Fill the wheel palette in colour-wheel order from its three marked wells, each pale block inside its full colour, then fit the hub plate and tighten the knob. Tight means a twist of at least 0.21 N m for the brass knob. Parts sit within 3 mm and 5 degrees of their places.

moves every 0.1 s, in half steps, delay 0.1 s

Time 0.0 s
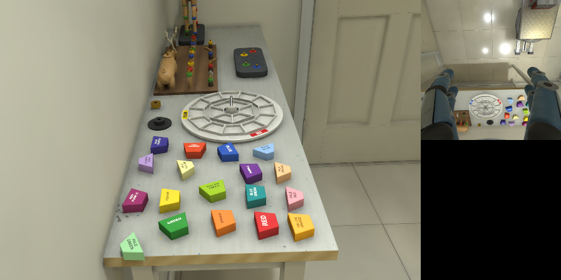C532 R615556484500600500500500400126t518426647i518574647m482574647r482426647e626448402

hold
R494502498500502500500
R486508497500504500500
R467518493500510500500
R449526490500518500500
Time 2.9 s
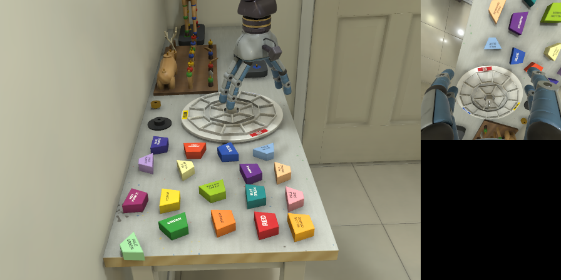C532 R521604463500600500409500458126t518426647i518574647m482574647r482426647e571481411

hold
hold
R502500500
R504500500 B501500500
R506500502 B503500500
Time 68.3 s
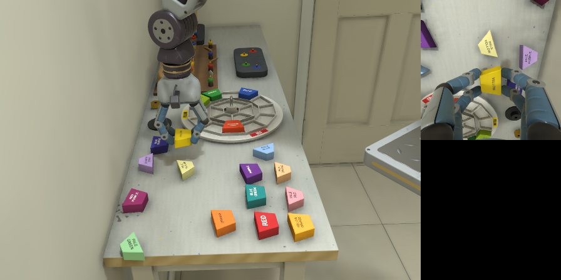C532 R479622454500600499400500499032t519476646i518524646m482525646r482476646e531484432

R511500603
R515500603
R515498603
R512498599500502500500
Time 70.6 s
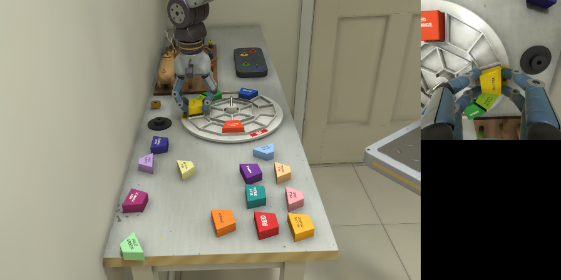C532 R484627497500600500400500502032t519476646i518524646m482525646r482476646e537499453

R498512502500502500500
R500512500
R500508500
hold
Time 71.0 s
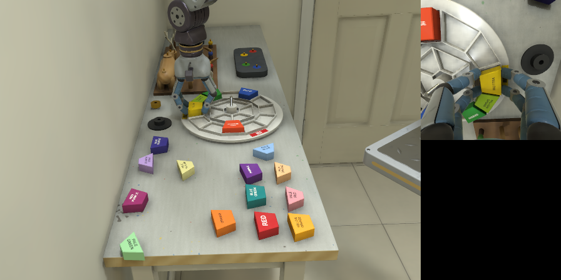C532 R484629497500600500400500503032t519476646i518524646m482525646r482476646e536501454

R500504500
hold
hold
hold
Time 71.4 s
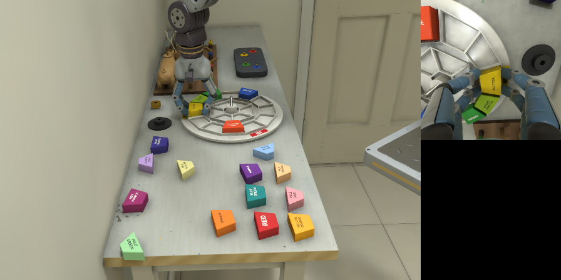C532 R484629497500600500400500503034t519474646i518525646m482526646r482475646e536501454

Rt500506498i499493498m499492498r499508498
Rt500502499i500497499m500497499r500503499
Rt500499500i500501500m500501500r500499500
hold
Rt500499500i500501500m500501500r500499500
Rt500499500i500501500m500501500
Rt500497500i500503500m500503500r500497500
Rt500495500i500505500m500505500r500495500
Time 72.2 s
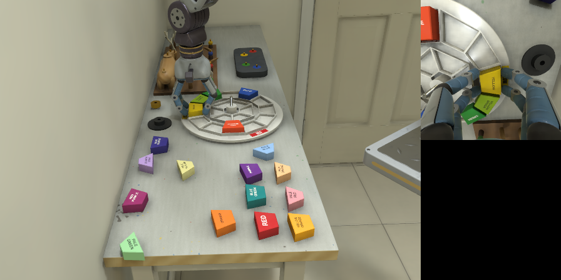C532 R484629497500600500400500503038t519472646i518526646m482528646r482473646e536501454

Ri500505500
hold
hold
hold
R500488500
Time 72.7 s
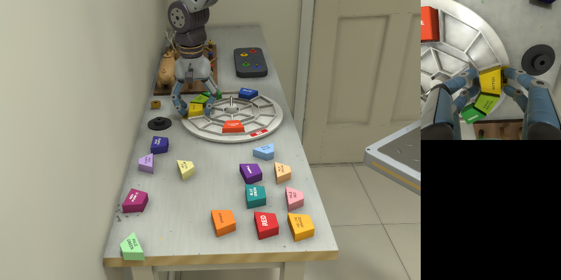C532 R484629497500600500400500503047t519468646i518531646m482532646r482469646e536501454

R500476498i500501501m500500501
R501464492
R501462482
R505472461500498500500
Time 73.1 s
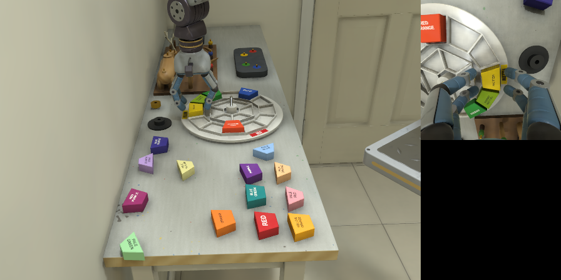C532 R484623495500600500400500503048t519468646i518532647m482532647r482469646e538495452

R509490441500496500500
R513498419500494500500
R512498405500494500500
R514500397500494500500
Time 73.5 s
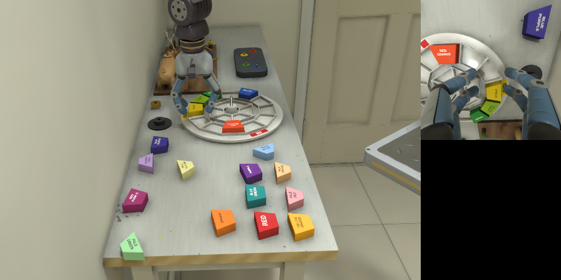C532 R486621479500600500400500499048t519468646i518532647m482532647r482469646e537487444

R516502396500494500500
R518504396500494498500
R516504398498494498500
R518502396498492500500
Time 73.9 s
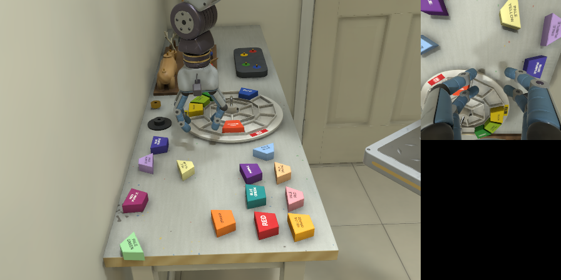C532 R489622458500600500400500495048t519468646i518532647m482532647r482469646e535480433

R517498394500492500500
R517498394500494500500
R516498396498494500500
R516498398498494500500
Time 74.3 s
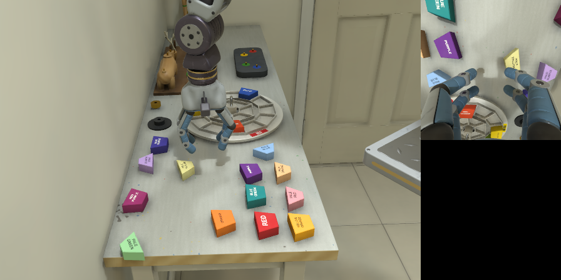C532 R493622436500600500401500490048t519468646i518532647m482532647r482469646e533475421

R516498396500494500500
R516500396500492498500
R516500396498492500500
R516502396498494500500
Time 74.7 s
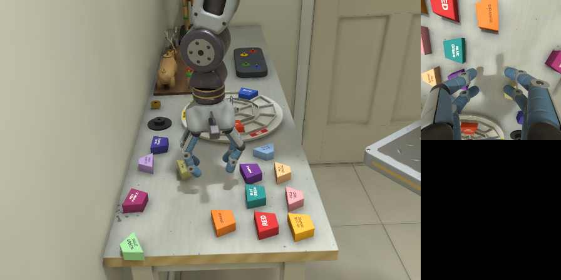C532 R496622415500600500401500485048t519468646i518532647m482532647r482469646e532472407

R516502398500494500500
R515502408500494500500
R512502425498494500500
R510510449
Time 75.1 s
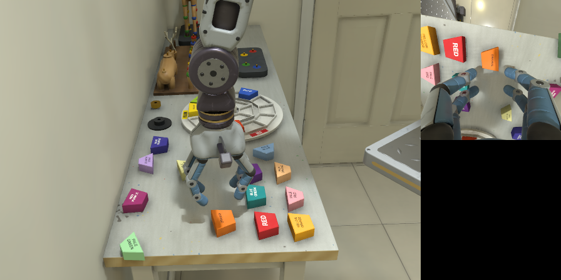C532 R500622396500600501402500481048t519468646i518532647m482532647r482469646e531470394

R506520469
R503524486
R502522494
R500514500
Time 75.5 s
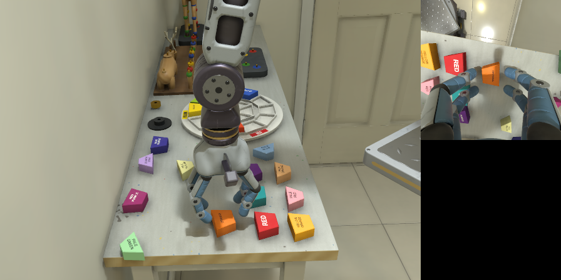C532 R501626391500600500402500480048t519468646i518532647m482532647r482469646e529473391

R500506500
hold
hold
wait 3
R500504500
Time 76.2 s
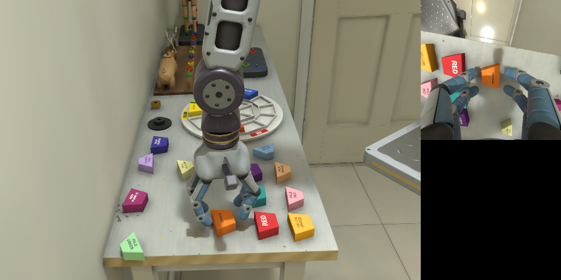C532 R501627391500600500402500480048t519468646i518532647m482532647r482469646e528474391

R500508502
R500512502
R500514502
R500518500
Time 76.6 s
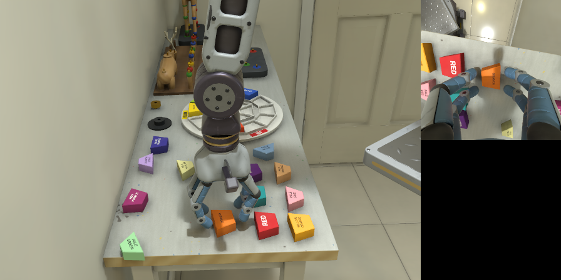C532 R501629392500600500402500480048t519468646i518532647m482532647r482469646e527476391

R500518500
R500514500
R500510500
hold
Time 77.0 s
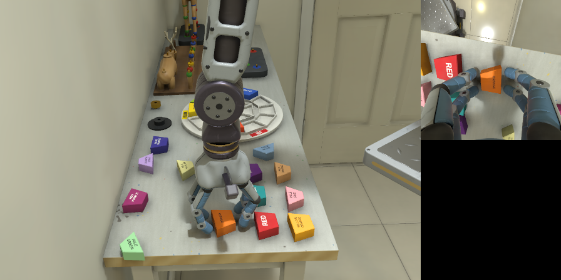C532 R501632392500600500402500480048t519468646i518532647m482532647r482469646e525478391

hold
hold
Rt500503501i500496500m500496500r500503501
Rt500504501i500494500m500495500r500504501
Rt500505500m500495500r500504500
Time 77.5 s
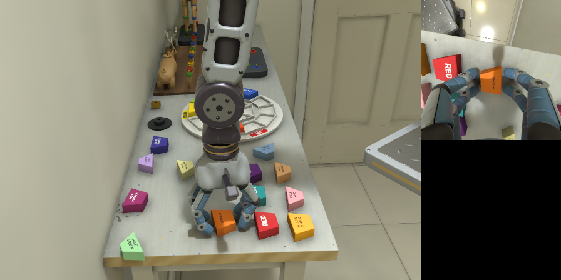C532 R501633392500600500402500480043t519471647i518529647m482529647r482471647e525479391

Rt500502499i500498499m500498499r500502499
Rt500506498i500493498m500493498r500507498
Rt500502500i500498500m500498500r500501500
Rt500501500i500499500m500499500
Rt500503499i500494499m500494499r500505499
Rt500507498i500488497m500489497r500511497
Rt500508497i500487496m500487496r500513496
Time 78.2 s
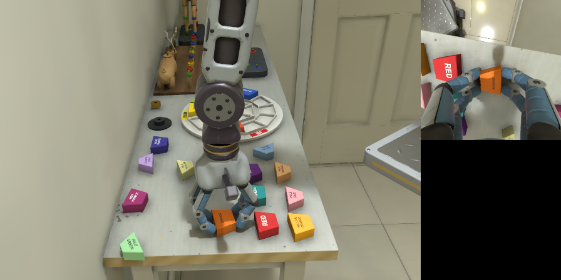C532 R501633392500600500402500480034t519475646i518524646m482524646r482475646e525479391

Rt500508498r500512497
Rm500489497
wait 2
R500492500
R500482500
R500464502
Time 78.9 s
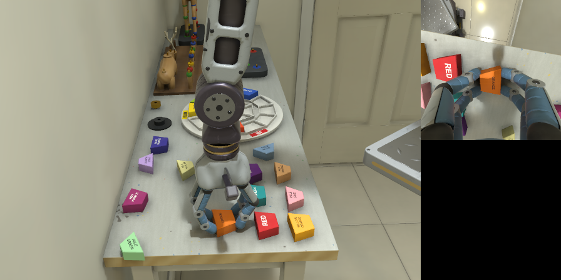C532 R501632392500600500402500480033t519475646i518524646m482524646r482475646e526477391

R500450506500498498500
R500452524500492498500
R500466546500488500500
R498486572500480500500
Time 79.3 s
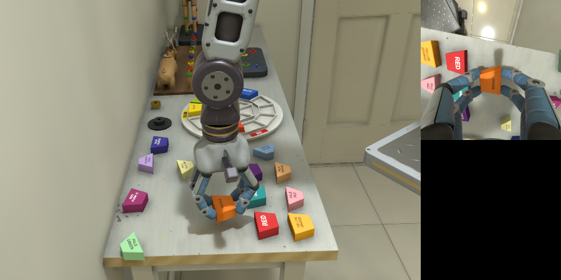C532 R501623395500600500403500477033t519475646i518524646m482524646r482475646e532470395

R495496591500474500500
R494502603502470500500
R495500607502468500500
R493500609500468500500
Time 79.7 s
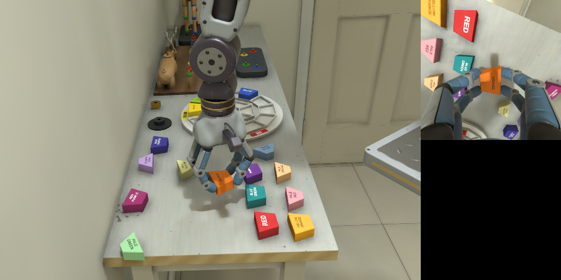C532 R500622414500600500409500459033t519475646i518524646m482524646r482475646e533471409

R493498611500468500500
R497496609502468500500
R497498607502468500500
R497498607500470500500
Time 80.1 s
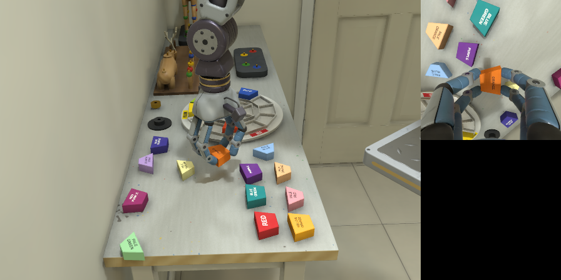C532 R499621437500600500421500439033t519475646i518524646m482524646r482475646e536473424

R495500609500470500500
R495502609502468500500
R493506607502468500500
R494504599502472500500
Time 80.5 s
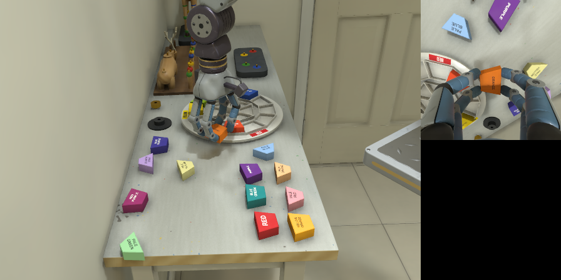C532 R497622459500600500437500422033t519475646i518524646m482524646r482475646e539478437

R495502587500476500500
R497506560500482500500
R497516538502488500500
R499520516
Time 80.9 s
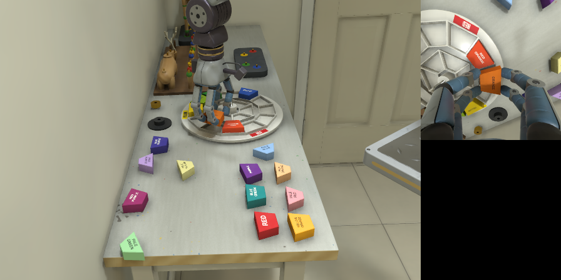C532 R497623475501600500450500414033t519475646i518524646m482524646r482475646e540483444

R498518504
R500512498
hold
R500502498
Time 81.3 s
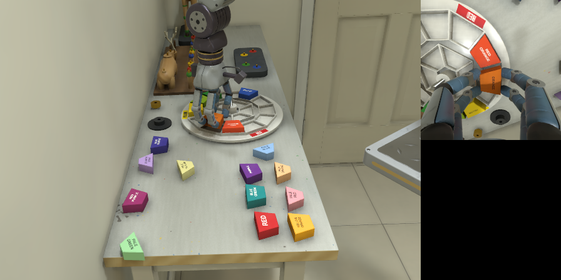C532 R496626476501600501451501413033t519475646i518524646m482524646r482475646e539485445

hold
hold
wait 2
R500502498
R498504498
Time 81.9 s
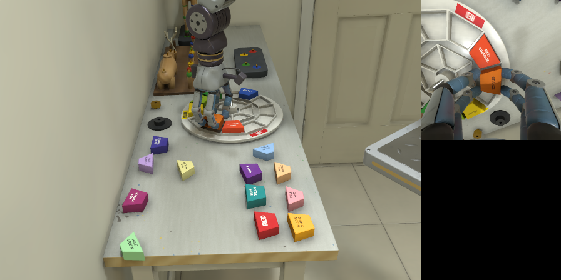C532 R496626476501600501451501413033t519475646i518524646m482524646r482475646e539485445

R498510498
R498512498
R500512500
R500508500
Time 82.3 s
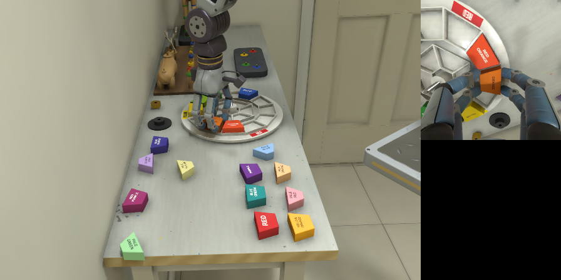C532 R496629476501600501451501413033t519475646i518524646m482524646r482475646e538487445

R500508500
hold
hold
hold
Rt500504499i500495499m500495499r500506499
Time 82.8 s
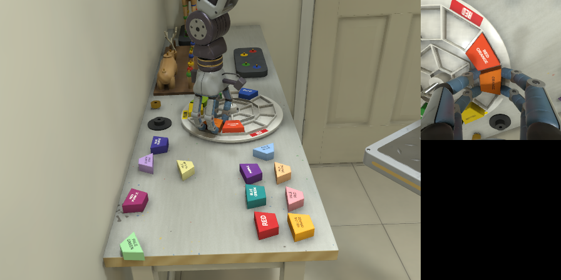C532 R496630476501600501451501413033t519475646i518524646m482524646r482475646e537487445

Rt500501500i500500501m500500501r500501500
Rt500499500i500501500m500501500r500499500
hold
Rt500499500i500501499m500501499r500499500
Rt500499500r500499500
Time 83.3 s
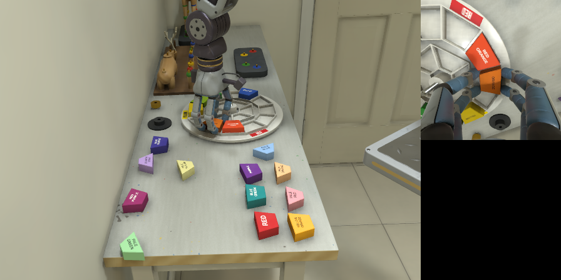C532 R496629476501600501451501413037t519473646i518525646m482525646r482473646e537487445

Rt500495500i500504500m500504500r500495500
Rr500495500
Rt500498500i500504500m500504500r500497500
Ri500503500m500503500
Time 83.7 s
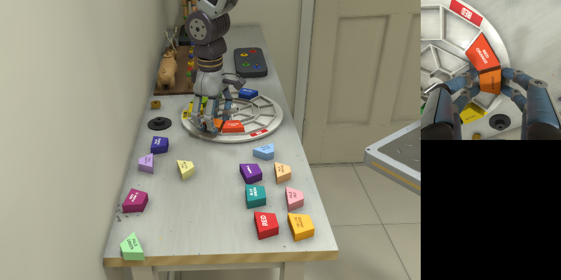C532 R496630476501600501451501413045t519468646i518529646m482529646r482469646e537488445

Rt499500500
Rt500499500
Ri500501500m500501500
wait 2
R500488500t500496500i500504500m500504500r500496500
R500474498i500505500m500505500
R497462492r500496500
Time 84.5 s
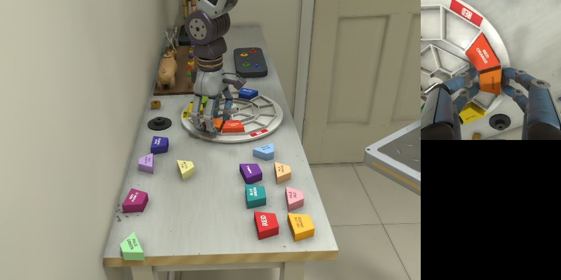C532 R496628476501600501451501413051t519466646i518533646m482533646r482467646e538486445

R491462483500498500500
R481474463500494502500
R471488442500492502500
R459498421500490502500i500500501m500500501
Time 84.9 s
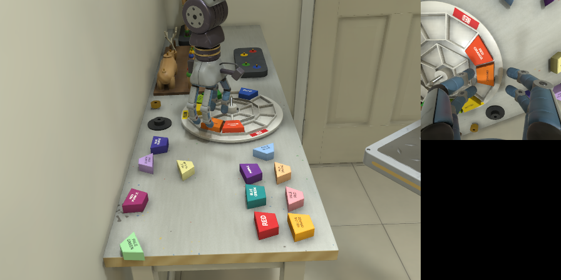C532 R493622470500600501453501412056t519464646i518536646m482536646r482464646e538481439

R452498410500488502500
R450500406500486502500
R452498406500486502500
R452500406500488504500
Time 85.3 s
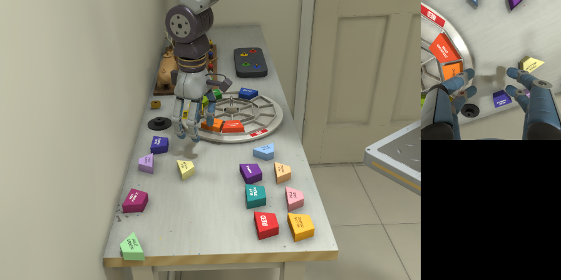C532 R484621452498600501461501408056t519464646i518536647m482536647r482464646e532480427

R450498406500488504500
R450500406500486504500
R448502404500486502500
R450502404500486502500
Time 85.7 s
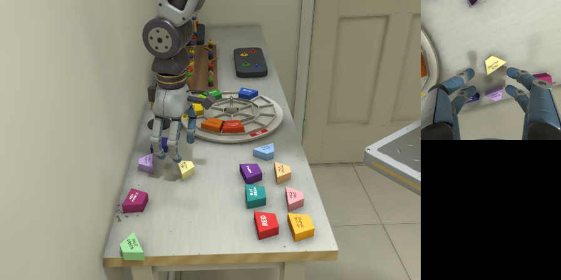C532 R473621432496600502470501405056t519464646i518536647m482536647r482464646e527481414

R452502408500486504500
R459500415500488504500
R464504427500490502500
R474512448498492502500
